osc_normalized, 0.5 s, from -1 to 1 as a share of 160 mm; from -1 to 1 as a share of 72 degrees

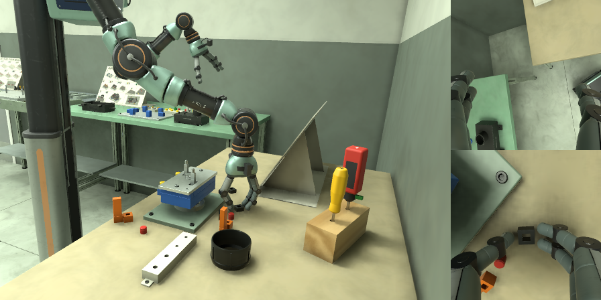R 505 -364 19, -1 0 -100, 96 26 -1, 29, tips 0 -24 145, 12 23 146, -12 23 147. L 464 264 338, 47 0 -88, -63 -70 -33, 126, tips 0 76 145, 12 -74 147, -12 -74 147. Base. Camera 342 -1181 418, 14 95 -28, 99 -13 5

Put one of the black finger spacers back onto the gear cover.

[0.002, -0.004, -0.010, 0.000, 0.000, 0.000, 0.68, 0.000, 0.033, -0.001, 0.000, -0.028, 0.000, 0.000, -0.025, -0.001, 0.000, 0.000, 0.000, 0.000, 0.000, 0.000, -1.00, 0.000, 0.000, 0.000, 0.000, 0.000, 0.000, 0.000, 0.000, 0.000, 0.000, 0.000, 0.000]
